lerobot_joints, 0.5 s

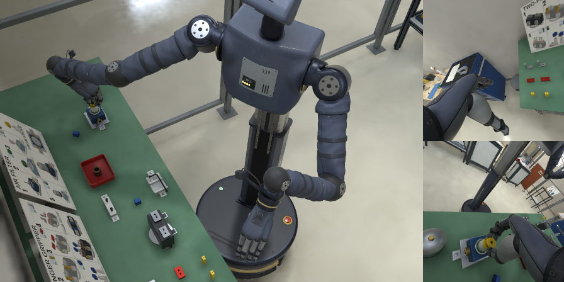R joints 55 42 112 42 -82 -109 161, 225 -657 110, 0 1 -100, -29 96 1, 17, tips 13 29 124, 25 60 125, 7 62 126, -10 43 56, -22 42 51. L joints 34 22 -19 114 20 -102 27, 554 199 304, 0 0 -100, -100 0 0, 96, tips 15 12 123, 21 -106 124, 4 -106 125, -13 -107 122, -28 -104 102. Torso joints 939. Base. Camera 1194 388 1658, -53 -27 -80, -48 88 2
{"right_j1.pos": 55.3, "right_j2.pos": 41.7, "right_j3.pos": 111.9, "right_j4.pos": 42.1, "right_j5.pos": -82.3, "right_j6.pos": -109.0, "right_j7.pos": 161.3, "right_grip.pos": 18, "right_thumb_x.pos": 12.5, "right_thumb_y.pos": 28.5, "right_thumb_z.pos": 124.1, "right_index_x.pos": 24.7, "right_index_y.pos": 60.0, "right_index_z.pos": 124.8, "right_middle_x.pos": 7.4, "right_middle_y.pos": 62.0, "right_middle_z.pos": 125.6, "right_ring_x.pos": -10.0, "right_ring_y.pos": 42.9, "right_ring_z.pos": 55.5, "right_little_x.pos": -21.9, "right_little_y.pos": 41.6, "right_little_z.pos": 50.6, "left_j1.pos": 33.9, "left_j2.pos": 22.4, "left_j3.pos": -19.4, "left_j4.pos": 114.2, "left_j5.pos": 20.5, "left_j6.pos": -102.4, "left_j7.pos": 26.6, "left_grip.pos": 100, "left_thumb_x.pos": 15.0, "left_thumb_y.pos": 12.0, "left_thumb_z.pos": 123.1, "left_index_x.pos": 21.1, "left_index_y.pos": -105.7, "left_index_z.pos": 124.2, "left_middle_x.pos": 4.0, "left_middle_y.pos": -106.2, "left_middle_z.pos": 125.3, "left_ring_x.pos": -12.6, "left_ring_y.pos": -106.9, "left_ring_z.pos": 121.5, "left_little_x.pos": -28.2, "left_little_y.pos": -104.4, "left_little_z.pos": 102.2, "t1.pos": 938.7, "forward.pos": 0.0, "left.pos": 0.0, "turn_left.pos": 0.0}

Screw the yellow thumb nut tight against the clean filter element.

{"right_j1.pos": 54.8, "right_j2.pos": 37.2, "right_j3.pos": 106.4, "right_j4.pos": 45.6, "right_j5.pos": -84.2, "right_j6.pos": -107.8, "right_j7.pos": 148.4, "right_grip.pos": 31, "right_thumb_x.pos": 12.1, "right_thumb_y.pos": 21.2, "right_thumb_z.pos": 124.0, "right_index_x.pos": 24.0, "right_index_y.pos": 68.0, "right_index_z.pos": 125.1, "right_middle_x.pos": 7.4, "right_middle_y.pos": 69.5, "right_middle_z.pos": 125.8, "right_ring_x.pos": -10.2, "right_ring_y.pos": 42.8, "right_ring_z.pos": 55.6, "right_little_x.pos": -21.3, "right_little_y.pos": 41.1, "right_little_z.pos": 51.0, "left_j1.pos": 33.9, "left_j2.pos": 22.5, "left_j3.pos": -19.4, "left_j4.pos": 114.1, "left_j5.pos": 20.5, "left_j6.pos": -102.4, "left_j7.pos": 26.5, "left_grip.pos": 100, "left_thumb_x.pos": 15.0, "left_thumb_y.pos": 12.0, "left_thumb_z.pos": 123.1, "left_index_x.pos": 21.1, "left_index_y.pos": -105.7, "left_index_z.pos": 124.2, "left_middle_x.pos": 4.0, "left_middle_y.pos": -106.2, "left_middle_z.pos": 125.3, "left_ring_x.pos": -12.6, "left_ring_y.pos": -106.9, "left_ring_z.pos": 121.5, "left_little_x.pos": -28.2, "left_little_y.pos": -104.4, "left_little_z.pos": 102.2, "t1.pos": 938.6, "forward.pos": 0.0, "left.pos": 0.0, "turn_left.pos": 0.0}
